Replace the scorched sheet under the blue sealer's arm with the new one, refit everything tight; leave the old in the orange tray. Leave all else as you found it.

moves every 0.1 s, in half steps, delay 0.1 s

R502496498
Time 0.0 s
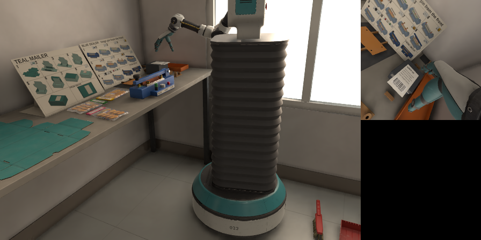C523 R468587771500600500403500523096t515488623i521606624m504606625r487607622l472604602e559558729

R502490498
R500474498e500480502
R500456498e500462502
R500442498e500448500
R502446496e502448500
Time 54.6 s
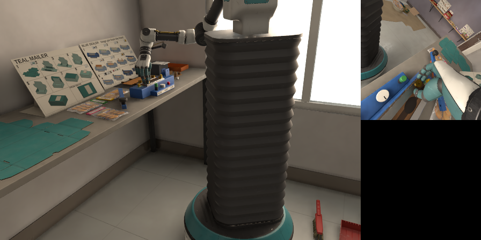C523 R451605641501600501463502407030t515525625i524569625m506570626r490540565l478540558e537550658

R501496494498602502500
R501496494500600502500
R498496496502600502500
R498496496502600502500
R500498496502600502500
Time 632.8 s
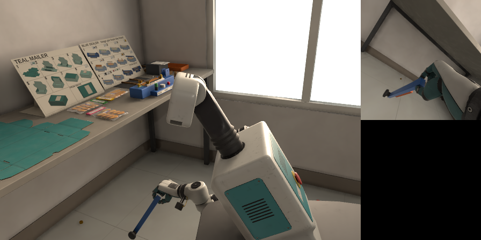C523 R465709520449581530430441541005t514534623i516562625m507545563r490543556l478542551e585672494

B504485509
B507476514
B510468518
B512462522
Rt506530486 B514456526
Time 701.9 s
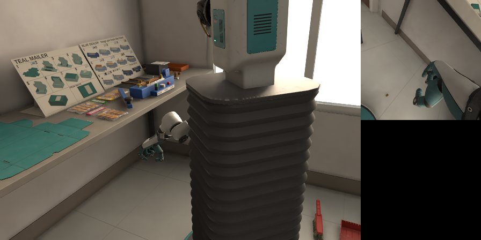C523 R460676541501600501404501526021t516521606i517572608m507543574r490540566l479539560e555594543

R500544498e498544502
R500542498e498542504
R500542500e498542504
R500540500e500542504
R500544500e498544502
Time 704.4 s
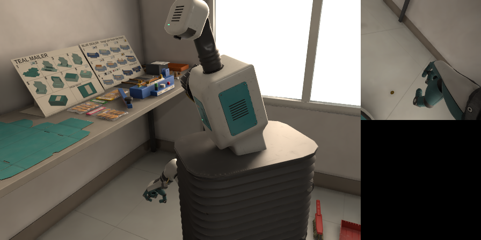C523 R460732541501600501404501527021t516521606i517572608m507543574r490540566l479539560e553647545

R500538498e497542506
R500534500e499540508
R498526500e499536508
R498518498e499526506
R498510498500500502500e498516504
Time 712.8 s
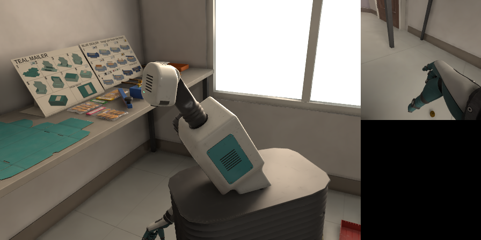C523 R454774516481589459402484511072t515487623i515606624m507543574r490540566l479539560e541678539

R480512524503520512500e479508506
R481514530507522511500e479508506
R485518533509522507500e480508502
R487518533510522503500e478508502
R493520535510524499500
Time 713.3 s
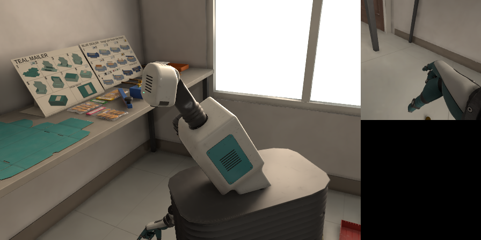C523 R448778523467589468407475527072t515487623i515606624m507543574r490540566l479539560e537680540

R497522536513524495500
R501524536513524493500
R505524533513522491500
R507522531513522487500
R511522529511520485500
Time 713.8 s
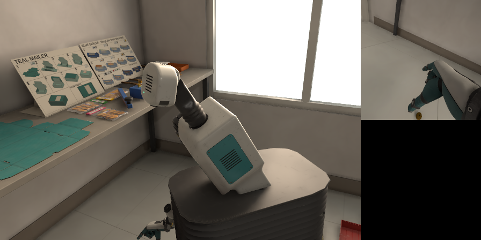C523 R448785533466593484413476543072t515487623i515606624m507543574r490540566l479539560e532681541

R514522527510518483500
R516522524510516483500
R516518520508516483500
R519518514506514482500
R517516512506512482500
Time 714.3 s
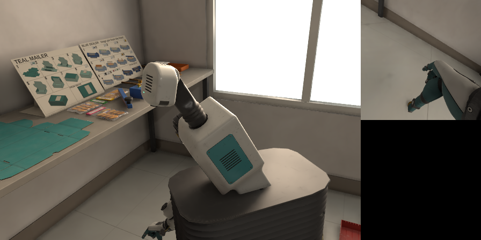C523 R452791539479598496417484554072t515487623i515606624m507543574r490540566l479539560e528682541

R517514510504510482500
R517510508504508482500
R518508506501508484500
R516508503501506486500
R512506501501504488500
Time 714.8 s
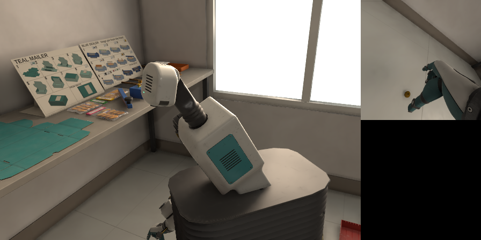C523 R457795541493600499421495561072t515487623i515606624m507543574r490540566l479539560e526683542

R508504501501504490500
R506502501501504492500
R506500501
hold
hold
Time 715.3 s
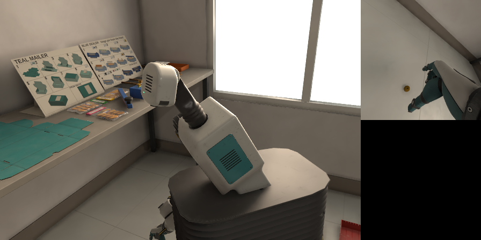C523 R459796542500600500422500563072t515487623i515606624m507543574r490540566l479539560e525683542

hold
R502512500t500510502i500493502
R502526500t500514502i500489502
R500536500t500515501i500486501
R498536500t500509500i500488500
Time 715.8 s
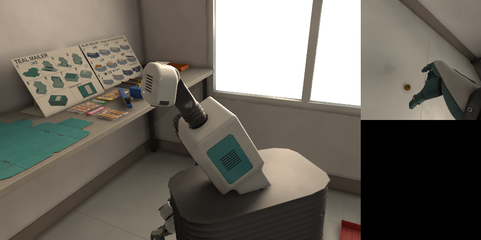C523 R459801542500600500422500563055t515499625i515594626m507543574r490540566l479539560e522685539

R500536500i500490500
R500534500i500488500
R500528498t500501498i500488500
R500520500t500508500i500489500
Rt500511500i500493500
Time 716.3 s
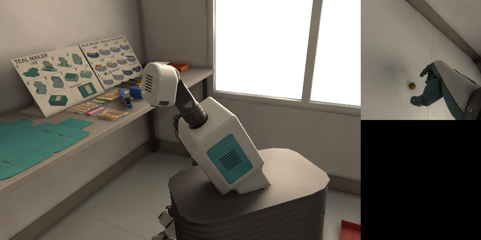C523 R459810542500600500422500563039t515506625i515577626m507543574r490540566l479539560e515689533

Rt500511500i500494500
R500496498t500509500i500496500
Rt500510500i500497500
Rt500501499i500495499
Rt500505499i500492499m500500497r500500497l500500498
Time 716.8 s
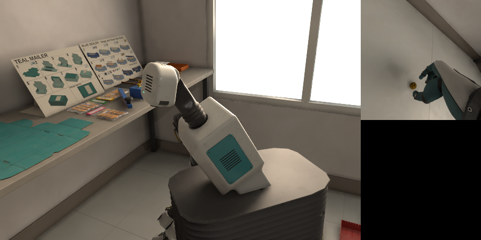C523 R459810542500600500422500563021t515521625i515570625m507543574r490540566l479539560e515690532

Rt500501500i500498500m499500500r500499500l499500500
Rt500507499i500497499m500500499r500500499l500500499
R500496500t500502500i500504500m500500502r500500502l500500501
hold
Rr500500501
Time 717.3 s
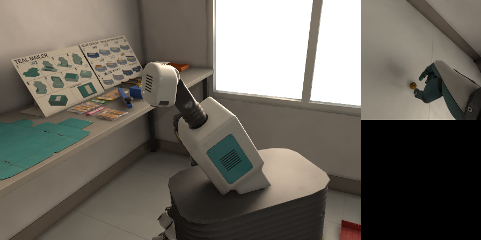C523 R459810542500600500422500563016t515524624i515568625m507543574r490540566l479539559e515690532

hold
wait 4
R500510500
R498522500
R498526498
R500520500
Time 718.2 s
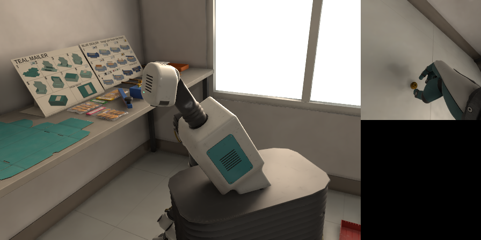C523 R459813542500600500422500563017t515524624i515569625m507543574r490540566l479539559e510691529

R500514500
R500508498
R500506500
R500506500
R500506500
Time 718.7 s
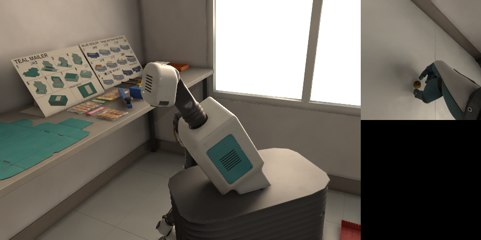C523 R459817542500600500422500563017t515524624i515569625m507543574r490540566l479539559e504693524

R500504498
hold
hold
Rt500501500
Rt500505500i500497500m500501499r500500499l500500499
Rt501507499i501495499m500500497r500500497l501500497
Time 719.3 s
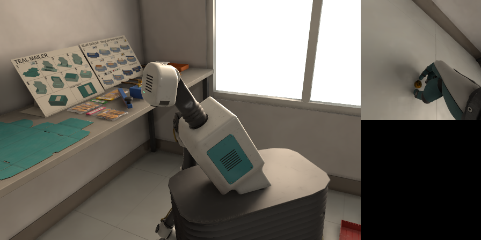C523 R459818542500600500422500563018t515523624i515569625m507543574r490540566l479539559e501693523

hold
Rt501508499i501495499m500500497r500500497
Rm500500497r500500497l501500497
Rm500500497
R500498500502500500500m500500497r500500497
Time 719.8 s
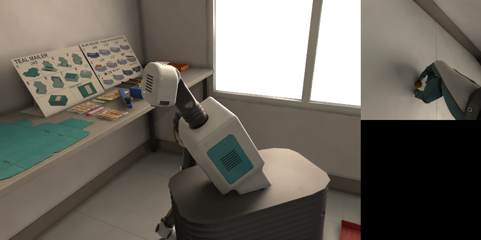C523 R459819542500600499422501563014t514524624i516564624m507543570r490540562l479539555e501693523

Ri500498500m500500497r500501497l500501498
Rm500500497
Rt501508499m500501498
Rm500501498r499501499l500501499
hold
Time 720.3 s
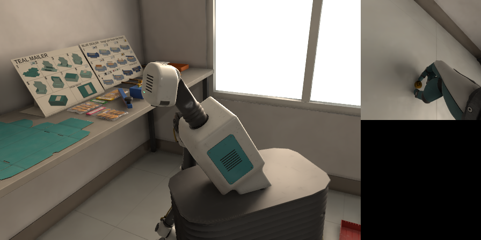C523 R459819542501600499422501562015t514524624i516563624m507544565r490541558l479541552e500693523

hold
R502494500
R502492500
R502490500
R502486498t501504500i500497500r500501499
R500480500
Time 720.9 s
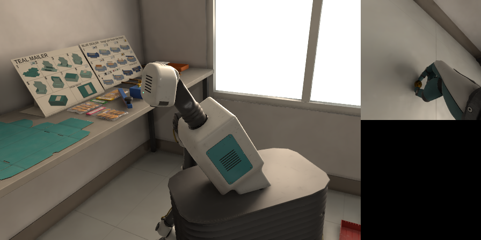C523 R459818542501600500422501563009t515530623i516564624m507544564r490541558l479541552e504693525

R502478502t500503499i500495499
R500478502t499505499i500494499
R500480498
R500486498t500505499
Rt500506499i501494498
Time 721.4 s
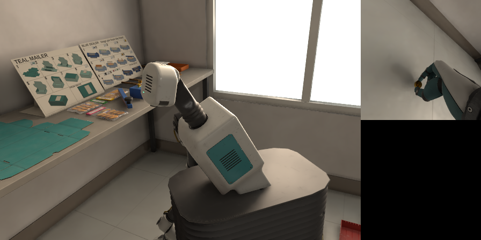C523 R459814541500600500422500563008t515530624i515563625m507544564r490542557l479541552e510691529

hold
hold
hold
hold
hold
R500480500
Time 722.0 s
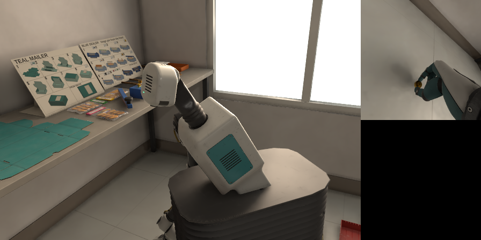C523 R459814542500600500422500563008t515530624i515562625m507544564r490542557l479541552e510691529

R502464502
R502454502
R500454500
R500454498
R500452498
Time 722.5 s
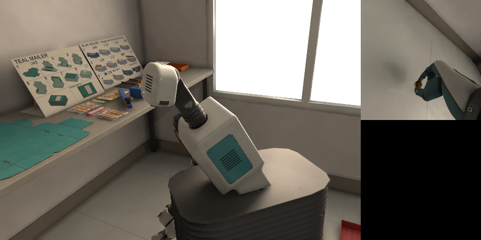C523 R459805542500600500422500563008t515530624i515562625m507544564r490542557l479541552e520687537

R500452498
R500454500
R502462500
R502470500
R500482500
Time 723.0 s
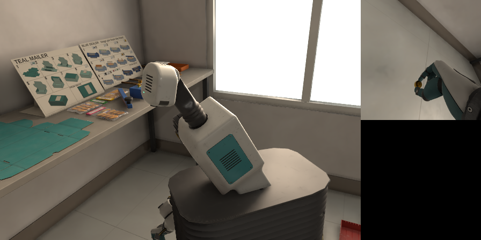C523 R459795542500600500422500563008t515530624i515562625m507544564r490542557l479541552e526682543

hold
hold
hold
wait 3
R500492500
R498484500500500502500e500490500
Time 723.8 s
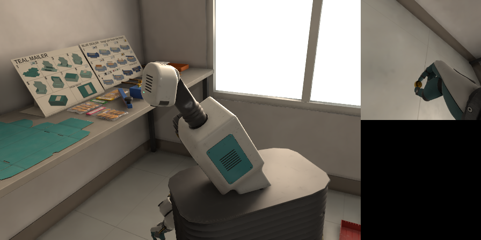C523 R459794542500600500422500563008t515530624i515562625m507544564r490542557l479541552e526682544

R494472499e498478496
R494460497500500502500e497466492
R496452498e497458492
R498444498e500452496
R498440500500500500500e504448500
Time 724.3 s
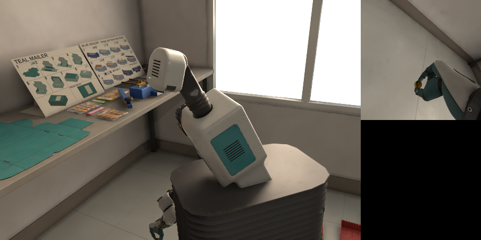C523 R457784541499600500422499563008t515530624i515562625m507544564r490542557l479541552e526673543

R500444500e502452498
R500450500e501454494
R502454498e499454492
R502456500e497454490
R502454500e497454492
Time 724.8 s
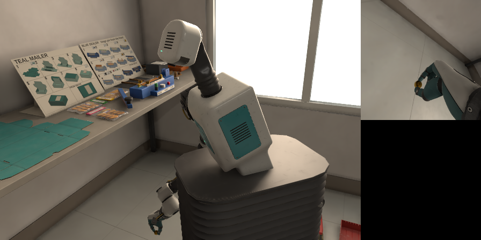C523 R457772541499600500422499563008t515530624i515562625m507544564r490542557l479541552e527661542

R500450500e499452494
R502452500e499454494
R502456500e497454492
R502456500e497454492
R502452500e497454494
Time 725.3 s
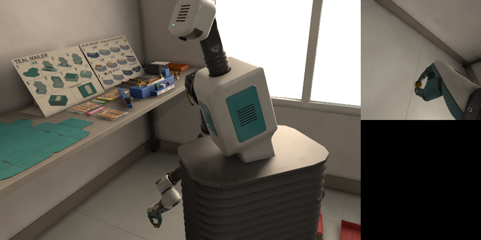C523 R457761541499600500422499563008t515530624i515562625m507544564r490542557l479541552e526649540

R502452500e498452496
R504456500e497454494
R502454500e497454494
R502456500e495454493
R504456500e495454493
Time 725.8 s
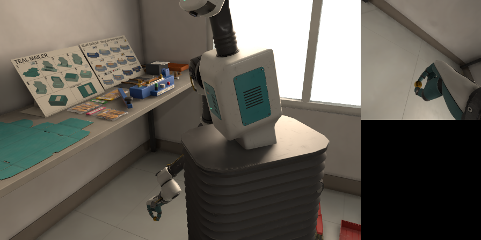C523 R457750541499600500422499563008t515530624i515562625m507544564r490542557l479541552e526638539

R504456500e497454494
R504454500e496454496
R504456500500500498500e495454493
R506464501e487456489
R504474500e485464489
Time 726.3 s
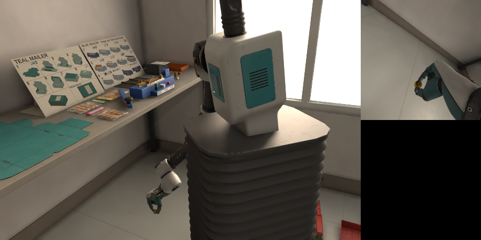C523 R458740542500600500422500563008t515530624i515562624m507544564r490542557l479541552e525626537

R506486501e491480493
hold
hold
hold
hold
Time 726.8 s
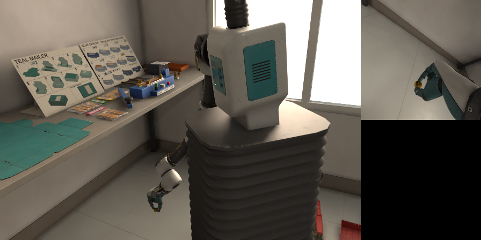C523 R459739542500600500422500563008t515530624i515562624m507544564r490542557l479541552e524624536

R498494502502500502500
R491488515505498511500
R479482528508498523500
R473476536507496529500
R471472531505494531500
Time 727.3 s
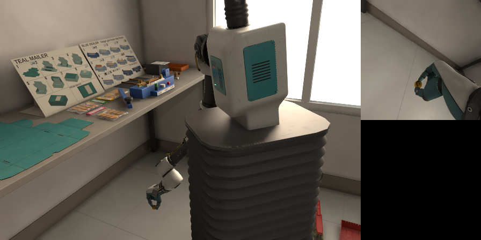C523 R455736547488599503422488561008t515530624i515562624m507544564r490542557l479541552e525624536

R472470525503492528500
R472468518502490526500t499507498i501494499
R471466511498486526500
R472468501494484524500
R484482478489482513500
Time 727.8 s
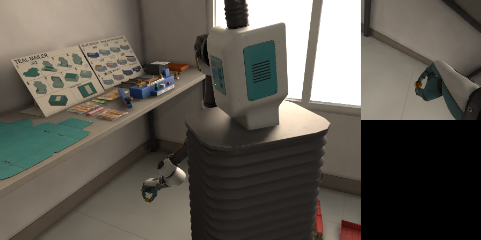C523 R447730551466594500420471553008t513531624i516563625m507544564r490542557l479541552e527624536

R498498456484478503500
R513508443478476494500
R520512440477476488500t501505499
R524512438479478486500
R526510436479478488500
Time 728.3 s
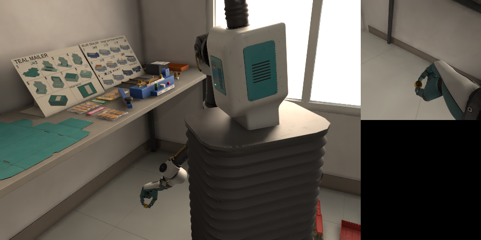C523 R450732537473594478410483541008t513530624i516563625m507544564r490542557l479541552e529624536

R530508436477478488500
R532504437477476488500t501507498i501493498
R534500439477476486500
R536498439477476486500
R540496439477478486500
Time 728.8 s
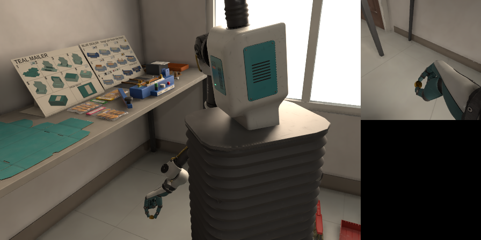C523 R458734520490589456403500524008t513530624i516562625m507544564r490542557l479541552e531624535

R544494442479478486500
R546492454483476484500
R547492470488478481500
R538494500498484482500
R526496524508492483500
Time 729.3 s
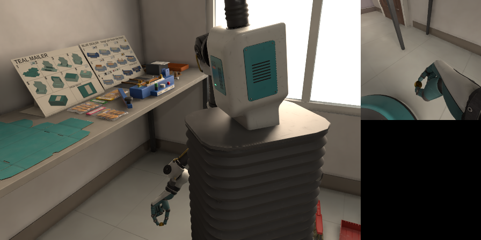C523 R470733511511583446402517505008t513530624i516562625m507544564r490542557l479541552e535624535

R514494539515496485500t502506499
R508492541517498488500
R504490545521502490500
R500486544521504490500
R496480544523504494500
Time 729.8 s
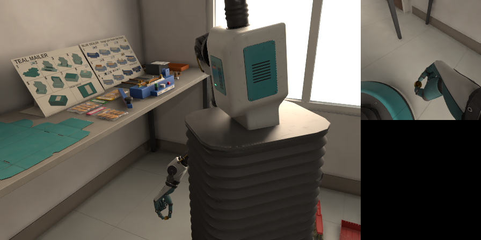C523 R473732521520588457404526507008t515530624i516562625m507544564r490542557l479541552e538623536

R492476543524506496500
R486472541524508498500
R483470537524508500500
R479464536526510504500
R475460532525510508500
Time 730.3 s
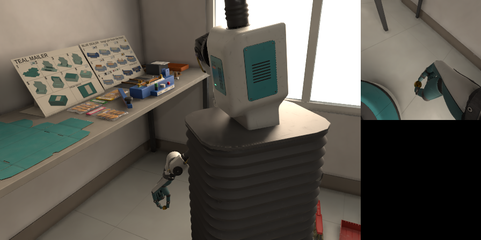C523 R469726533520595476405525520008t515530624i516562625m507544564r490542557l479541552e544621537

R473454528525510512500
R470450525525512514500
R468446521522512518500
R468444517520510520500
R477450512516508518500
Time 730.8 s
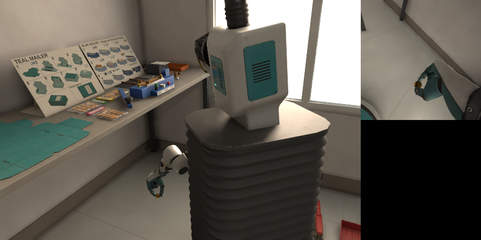C523 R461714540506600494406508532008t515530624i516562625m507544564r490542557l479541552e548620538

R487460511513506513500
R493476505
R498490502504502502500
R500496500
hold
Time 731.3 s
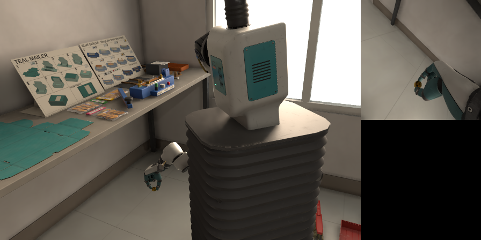C523 R459709542500600500406500535008t515530624i516562625m507544564r490542557l479541552e550619539

hold
R500496498
R498488498e500492500
R498478498e500482500
R498466498500500502500e500470498
R500458498e500462498
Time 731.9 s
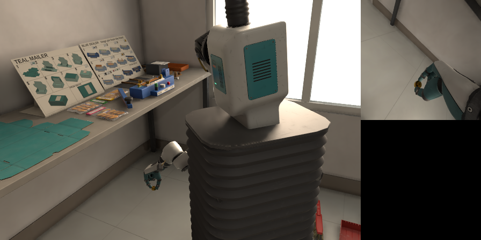C523 R459706542500600500406500535008t515530624i516562625m507544564r490542557l479541552e551616539

R500448498e502456500
R500440498e506454503
R500444498e504456502
R500452500e500458500
R500456500e498458500
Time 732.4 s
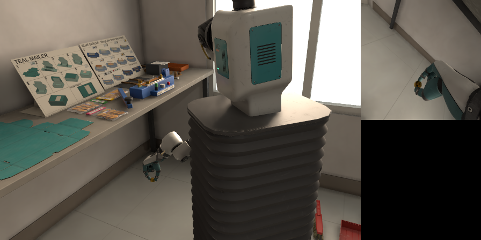C523 R458694542499600500406499535008t515530624i516562625m507544564r490542557l479541552e552607539

R500454498e500456500
R500452498e500456500
R502454498e500456500
R502454500e500456500
R502456500e498456500
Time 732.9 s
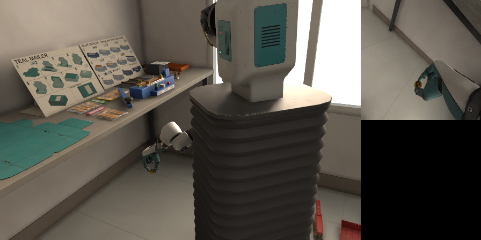C523 R459682542499600500406499535008t515530624i516562625m507544564r490542557l479541552e552594539

R500454498e498456500
R500452498e500456500
R500454498e500456500
R500454498e498456500
R500454498e498456500
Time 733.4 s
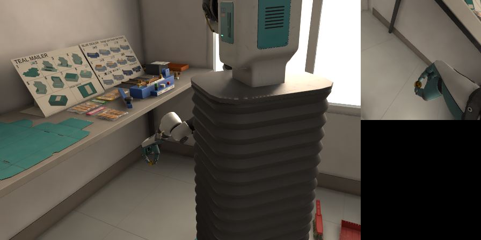C523 R459672542499600500406499535008t515530624i516562625m507544564r490542557l479541552e552585538

R500454498e498456500
R502458500e498456500
R500456500e498456500
R500454500e498456500
R500454498e498456500
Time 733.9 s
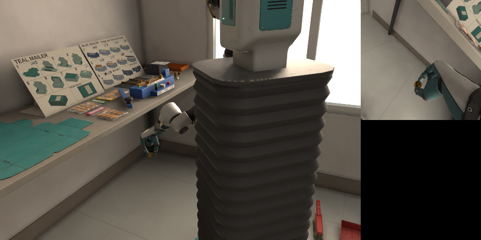C523 R459660542499600500406499535008t515530624i516562625m507544564r490542557l479541552e552572538

R500454498500500498500e498456500
R500460498e496458498
R498468498e492460497
R500478498e494470497
hold
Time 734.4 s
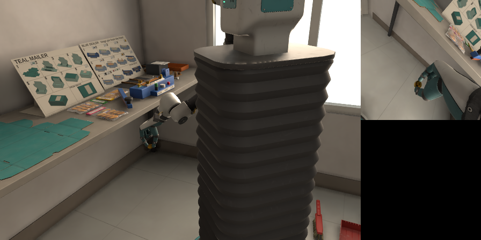C523 R459651542500600500406500535008t515530624i516562625m507544564r490542557l479541552e551562537

R500496498
hold
hold
hold
hold
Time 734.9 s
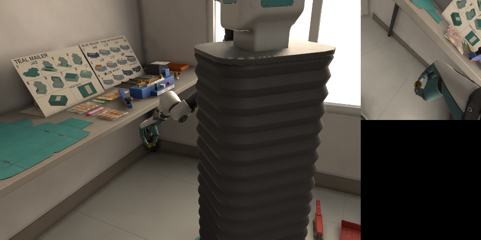C523 R459650542500600500406500535008t515530624i516562625m507544564r490542557l479541552e551562537

R498482500t500506498
R498468500
R498450500
R498438500
R498426500
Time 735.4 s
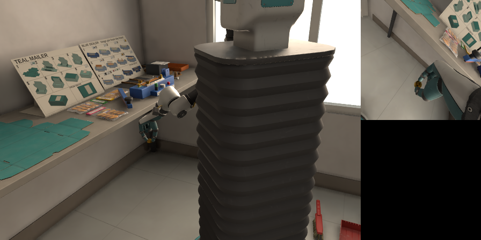C523 R459642542500600500406500535008t514530624i516562625m507544564r490542557l479541552e555560541

R498420502502502500500
R496416502
R496416502500502500500
R496416500
R496416500
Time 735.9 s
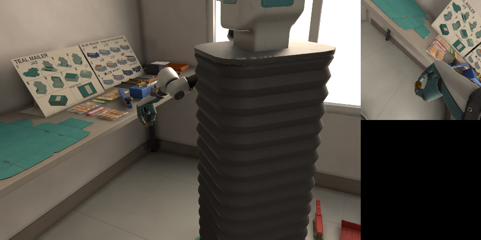C523 R459622543500600500407500537008t514530624i516562625m507544564r490542557l479541552e559555550

R494418499500502500500
R494426503
R485432509500502498500
R476440516500504498500
R464450525
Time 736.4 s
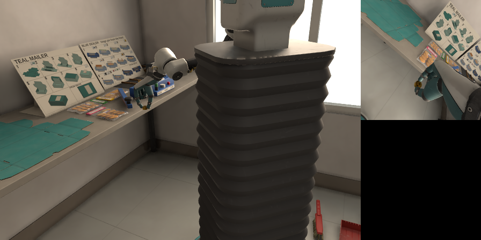C523 R456604545500600500408500538008t514530624i516562625m507544564r490542557l479541552e555549562

R453460532502504500500
R446474539502506500500
R444484543500508500500
R439486547500506500500
R439488547502506500500
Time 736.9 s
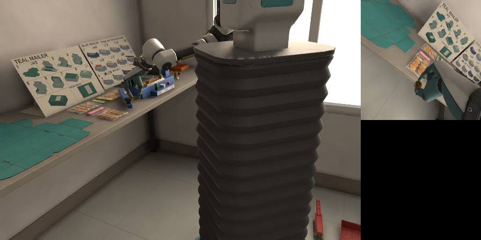C523 R443599556500600500410500543008t514530624i516562625m507544564r490542557l479541552e541541575

R440488545502506500500
R446490541500506500500
R455490534500506500500
R463492527
R472494520
